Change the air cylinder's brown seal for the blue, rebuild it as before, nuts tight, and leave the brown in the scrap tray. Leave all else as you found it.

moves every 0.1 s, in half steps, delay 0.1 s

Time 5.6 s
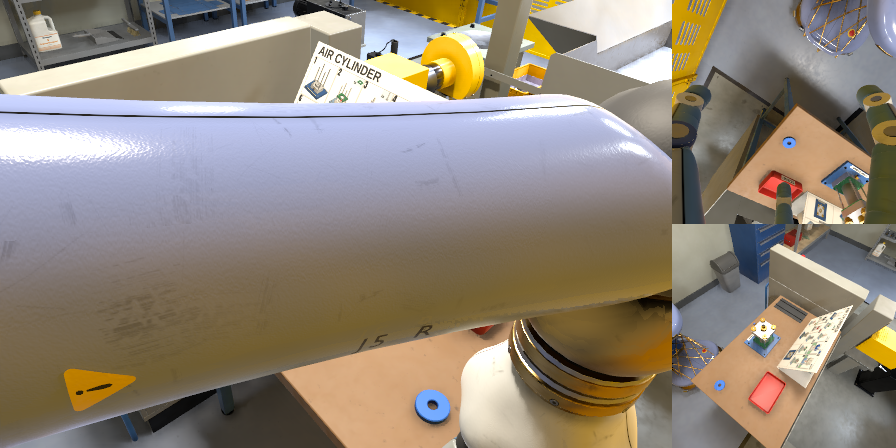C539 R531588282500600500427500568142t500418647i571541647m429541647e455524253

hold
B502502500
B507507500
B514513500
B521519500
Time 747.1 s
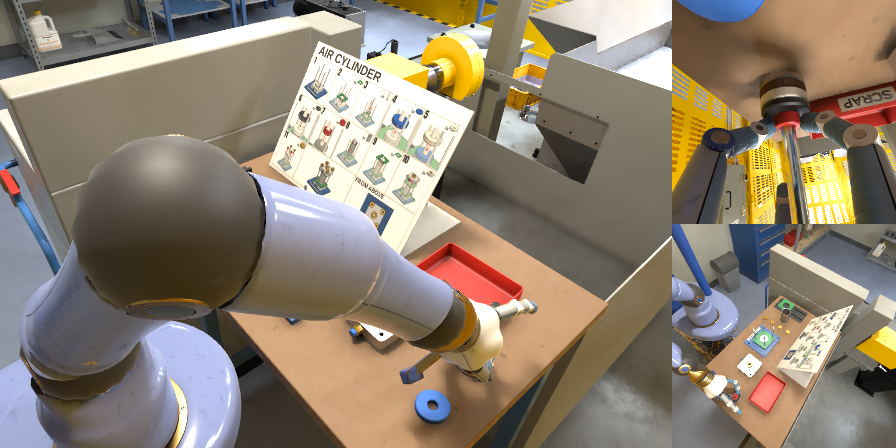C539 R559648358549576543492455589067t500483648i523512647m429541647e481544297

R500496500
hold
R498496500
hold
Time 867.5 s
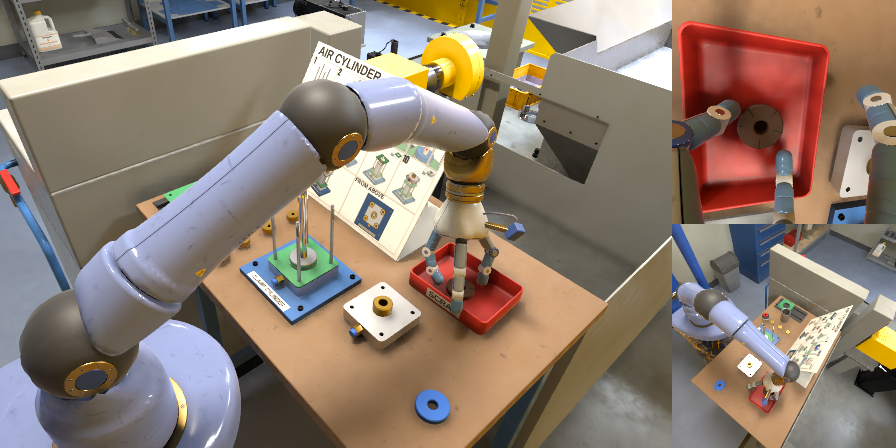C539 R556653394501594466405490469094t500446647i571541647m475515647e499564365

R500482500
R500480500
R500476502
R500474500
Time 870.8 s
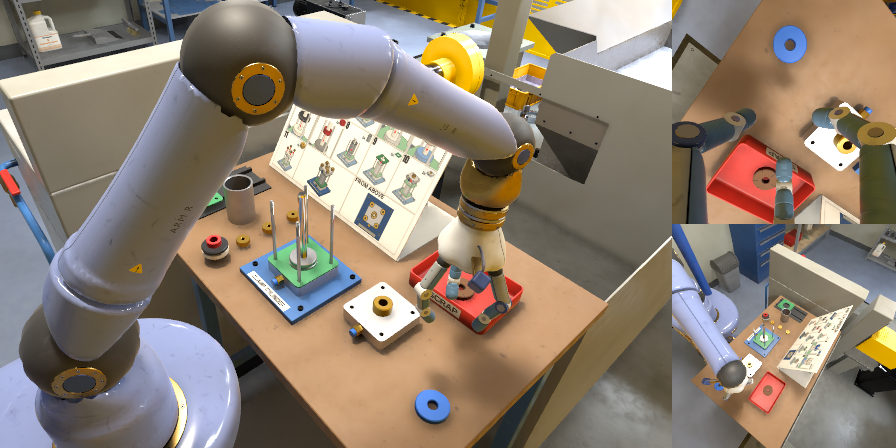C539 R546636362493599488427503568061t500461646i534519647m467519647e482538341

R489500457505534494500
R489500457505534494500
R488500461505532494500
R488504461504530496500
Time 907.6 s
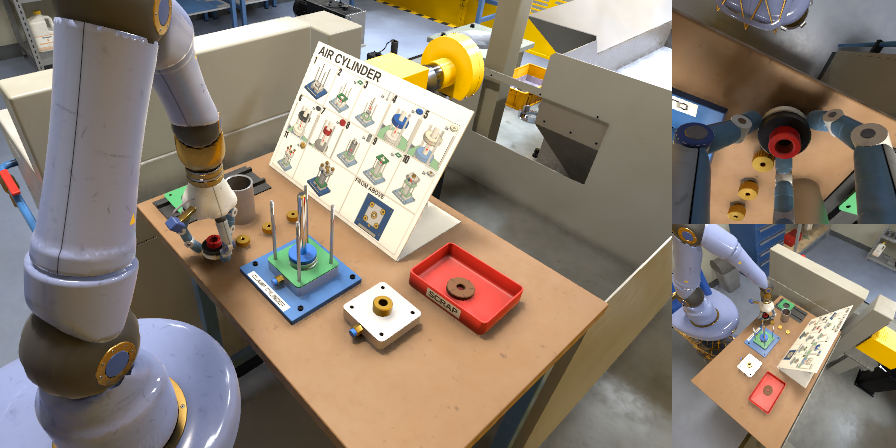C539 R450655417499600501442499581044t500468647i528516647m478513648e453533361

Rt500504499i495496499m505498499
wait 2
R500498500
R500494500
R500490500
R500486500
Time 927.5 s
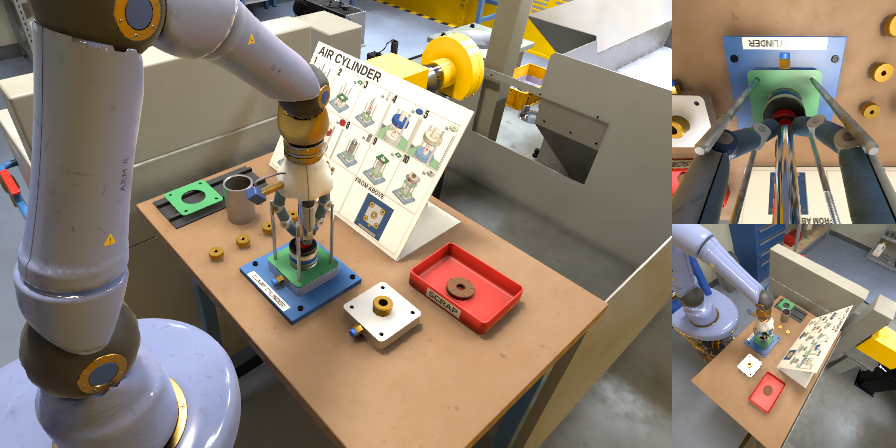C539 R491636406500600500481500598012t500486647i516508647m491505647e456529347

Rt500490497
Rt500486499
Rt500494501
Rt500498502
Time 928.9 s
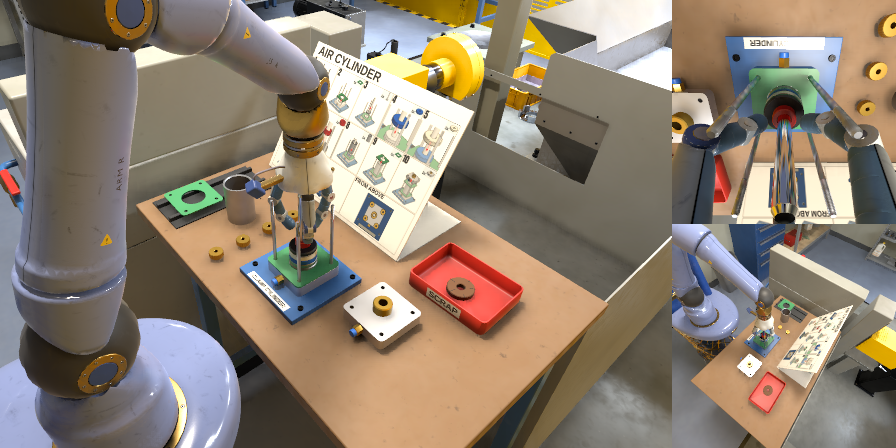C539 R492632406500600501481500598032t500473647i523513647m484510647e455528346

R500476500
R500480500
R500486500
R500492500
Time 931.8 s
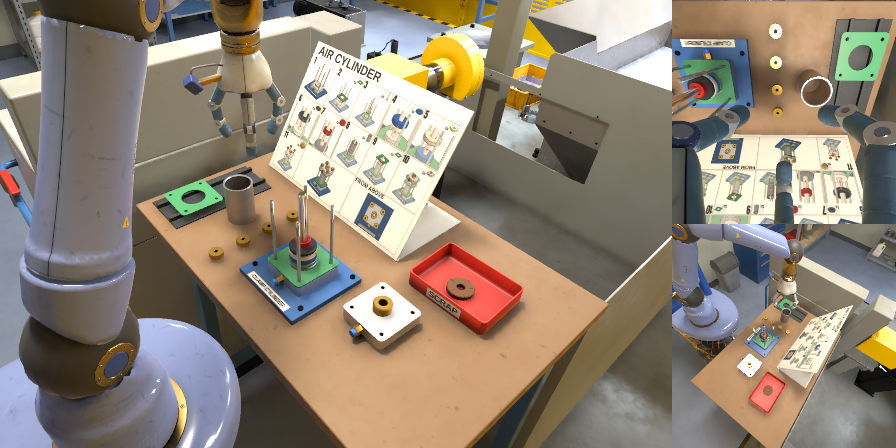C539 R464609439501600500481500598073t500455647i539522647m462522647e453533361

R468532539
R473542529
R482546518
R493548509
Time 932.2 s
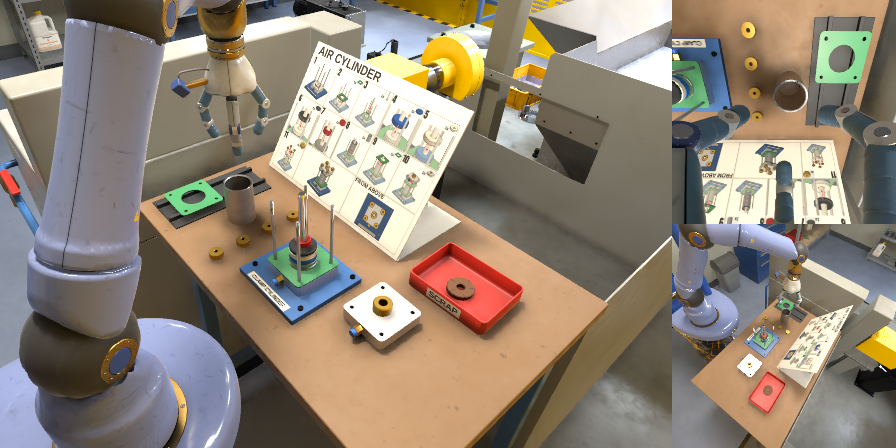C539 R457616447500600500481500598073t500455647i539522647m462522647e453537368

R499546506
R500544502
R500540500
R500536498
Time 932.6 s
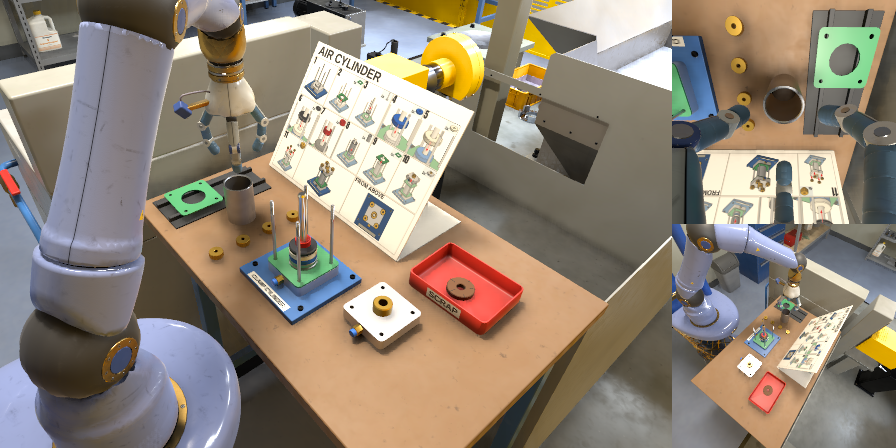C539 R457627448500600500481500598073t500455647i539522647m462522647e454539371

R500530500
R500526500
R502514500
hold
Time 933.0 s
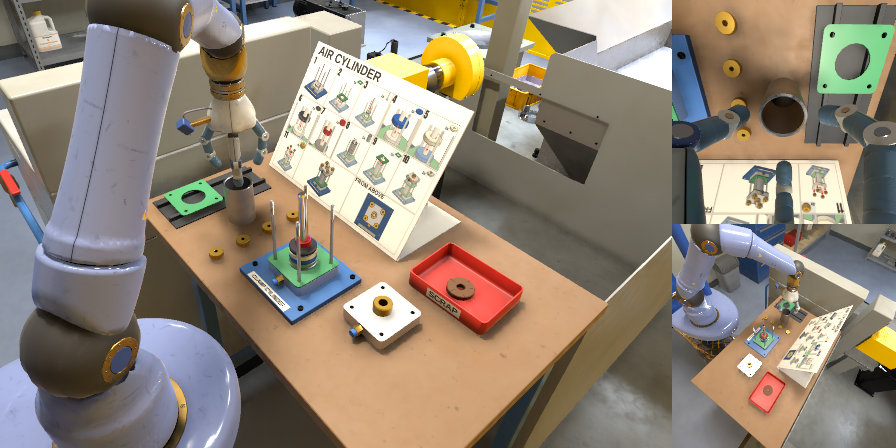C539 R457633448500600500481500598073t500455647i539522647m462522647e455540372

hold
hold
R498502498
R498508498
R498510498
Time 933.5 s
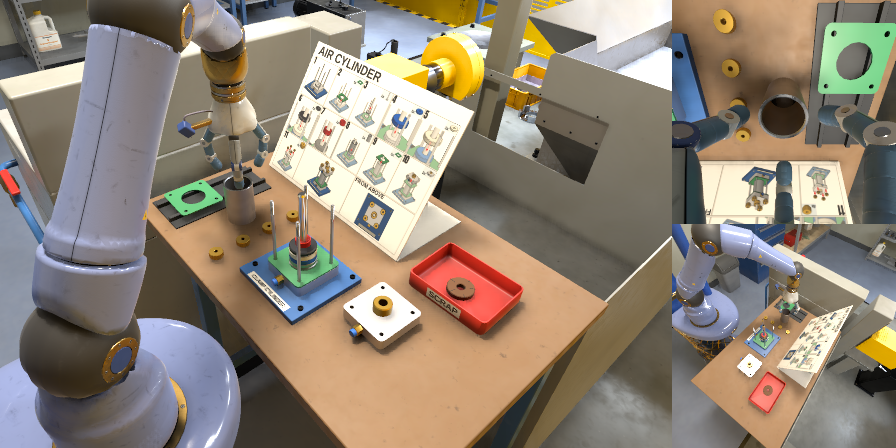C539 R457634448500600501481500598073t500455647i539522647m462522647e455540372

R500512498
R500512498
R500512498
R498512498
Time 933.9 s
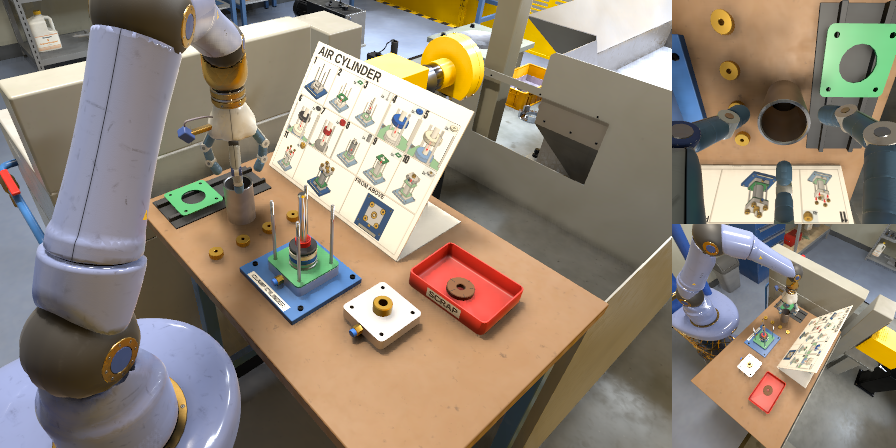C539 R457636447500600500481500598073t500455647i539522647m462522647e455540373

R498510500
R500510500
R500512500
R500512500
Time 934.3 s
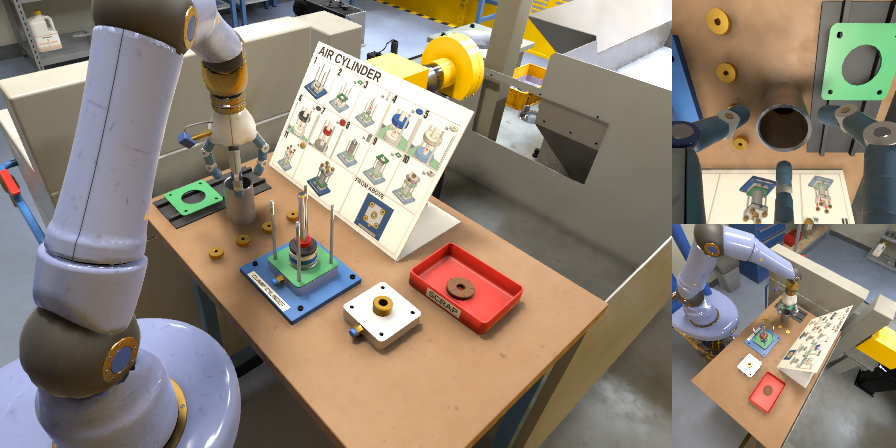C539 R456639447500600500481500598073t500455647i539522647m462522647e455541374

R500510500
R498510500
R498510500
R500510498
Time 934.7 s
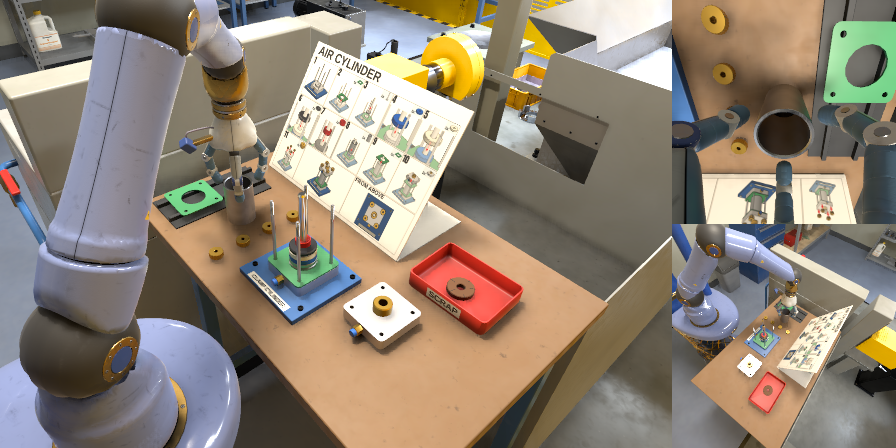C539 R456642447500600500481500598073t500455647i539522647m462522647e455542375

R500506498
R500502500
hold
hold
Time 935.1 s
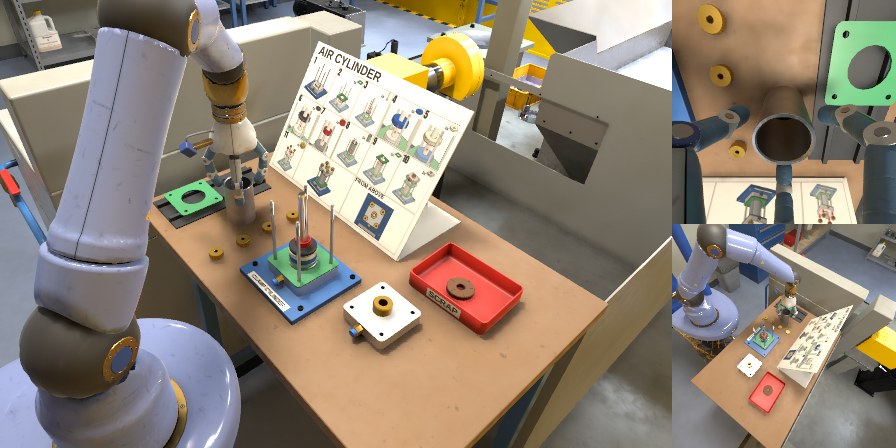C539 R456643447500600500481500598073t500455647i539522647m462522647e455542375

Rt500509500i492495500m509495500
hold
Rm509495500
Rm508495500
hold
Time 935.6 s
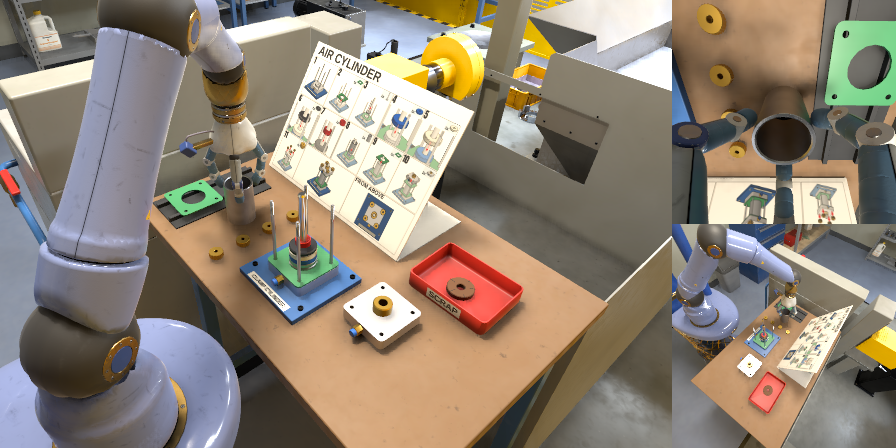C539 R456643447500600500481500598056t500463647i532518647m470517647e455542375

Rt500502500i498499500m508495499
Rt500503499i497499499m510494498
Rt500504499i496499499m511494497
Rt500505499i495498499m511493496
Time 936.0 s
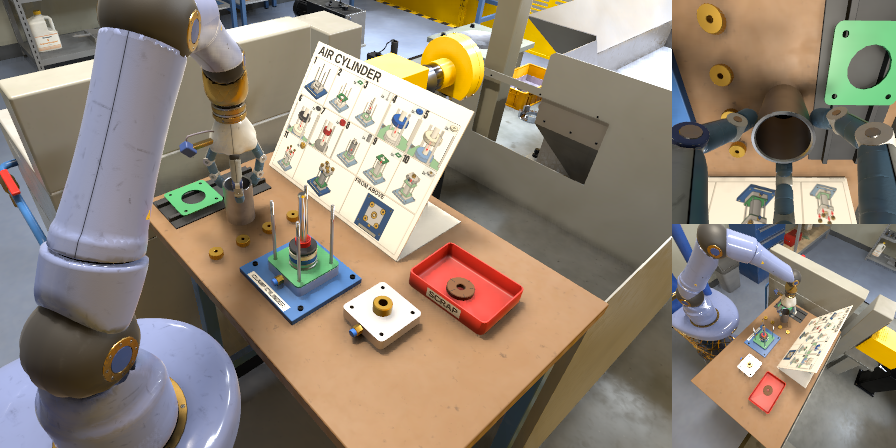C539 R456643447500600500481500598053t500463647i532518647m474516647e455542375

Rt500507499i494498499m511492496
Rt500508499i493498499m510491496
hold
hold
R500492498
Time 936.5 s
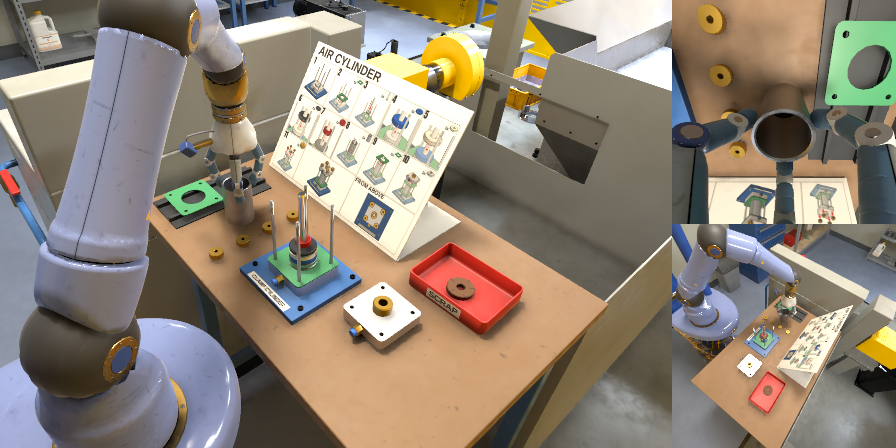C539 R456643447500600500481500598052t500463647i532518647m475515647e455542375

R500486498
R500480498
R500476500
R500472500
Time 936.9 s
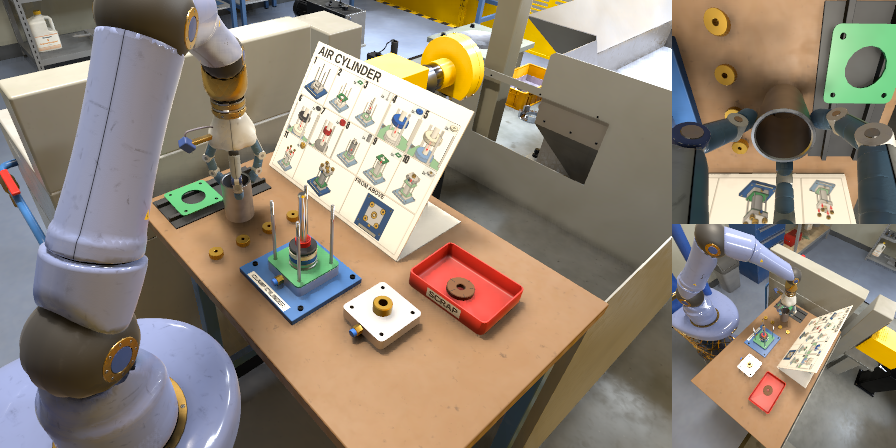C539 R456639447500600501481500598052t500463647i532519647m475515647e455541373

R500472500
R500470500
R500470500
R502468502
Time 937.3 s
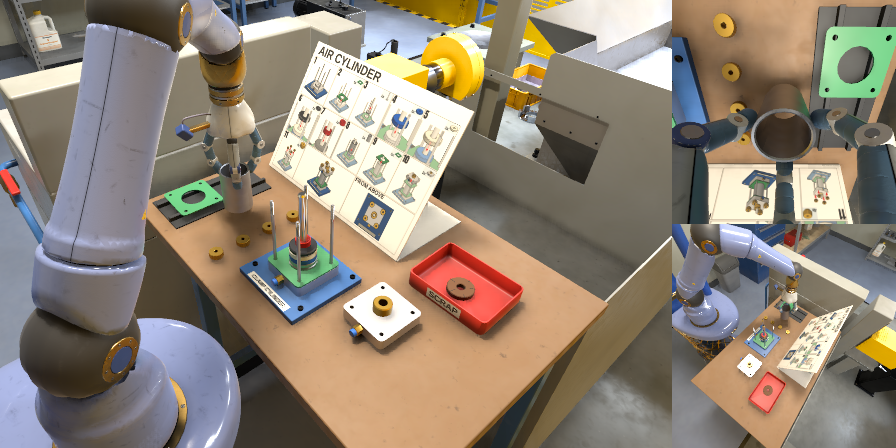C539 R456633447500600501481499598052t500463647i532519647m475515647e454539371

R502466502
R502462502
R502460500
R500458498
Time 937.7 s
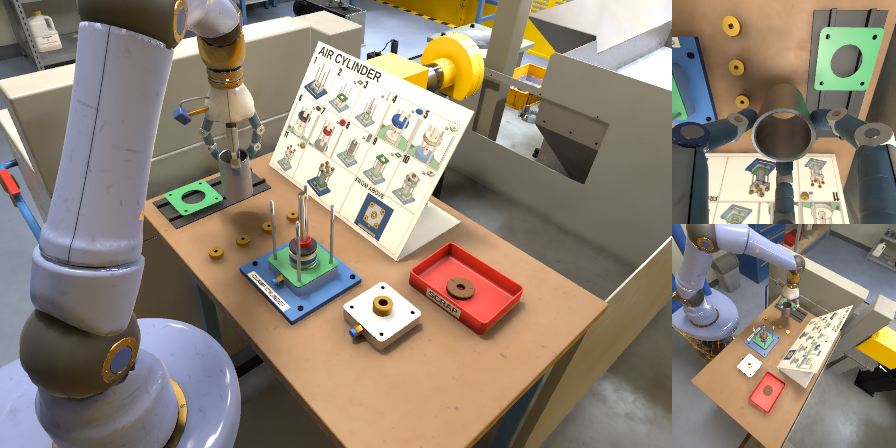C539 R456625447500600501481500598052t500463647i531519647m475515647e454538369

R500458500
R500458500
R502456500
R500454498
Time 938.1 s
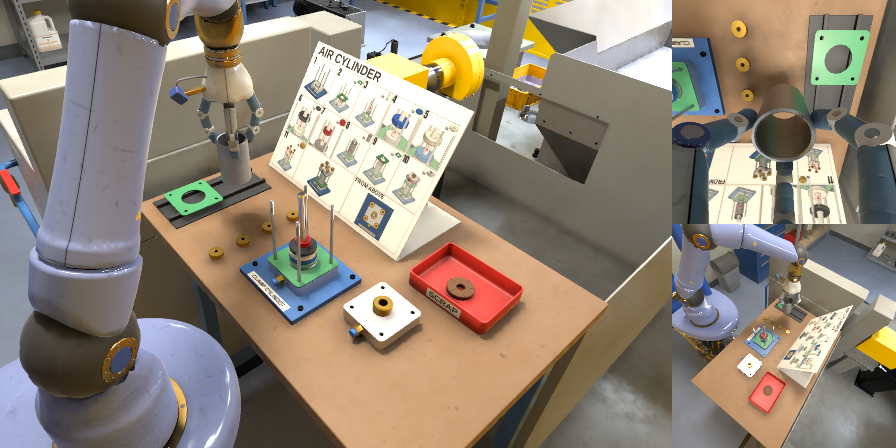C539 R457615447500600501481499598052t500463647i531519647m475515647e453536367

R498452498
R498452498
R500450496
R503448494
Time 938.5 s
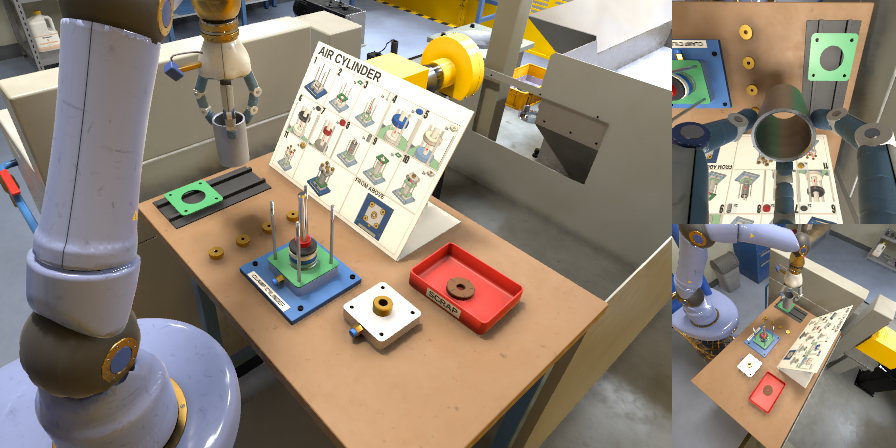C539 R456605447500600501481500598052t500463647i531519647m475515647e452535365

R507450491
R514456483
R521464476
R527472469
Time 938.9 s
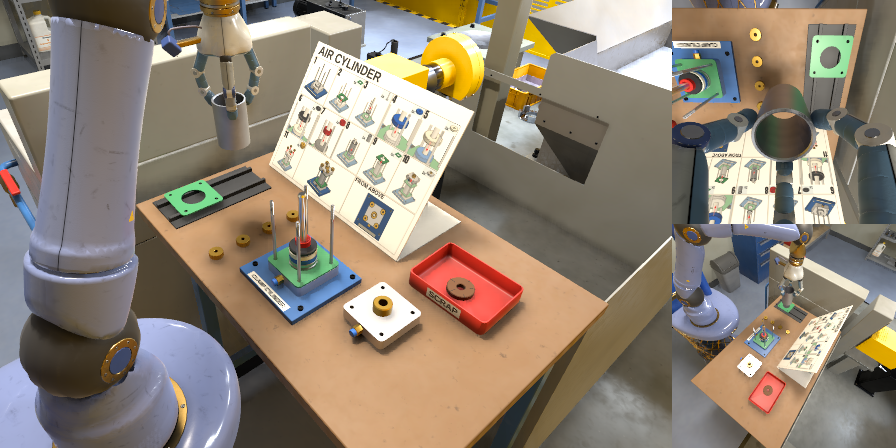C539 R459595443500600501481499598052t500463647i531519647m475515647e451533362

R530480465
R532486463
R534490461
R536492462
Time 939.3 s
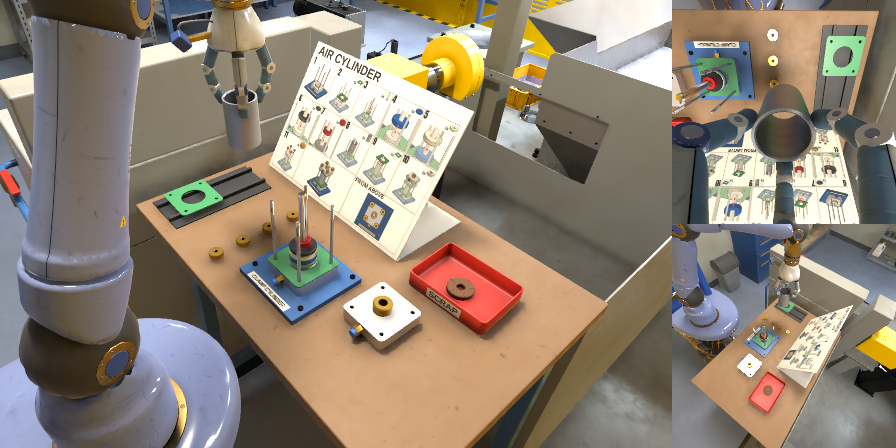C539 R466592435500600501481499598052t500463647i532519647m475515647e451530355

R534494461
R532496461
R533496459
R533496457
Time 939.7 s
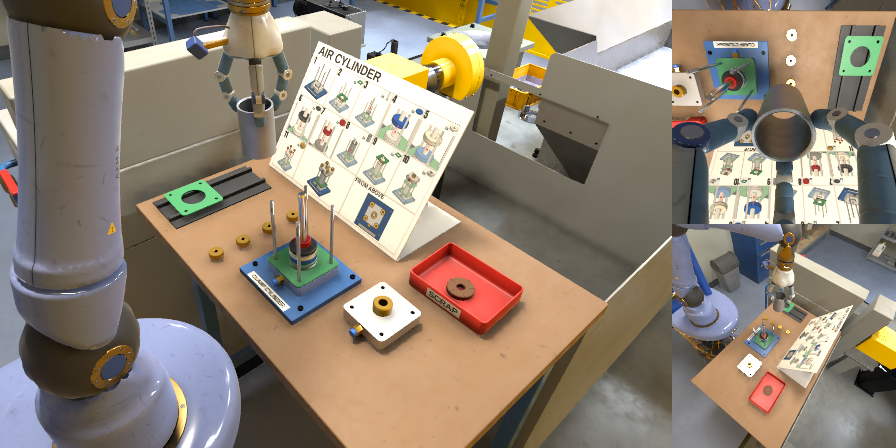C539 R474591426500600501481499598052t500463647i532519647m475515647e449528348

R533498457
R534496461
R534496465
R534498463
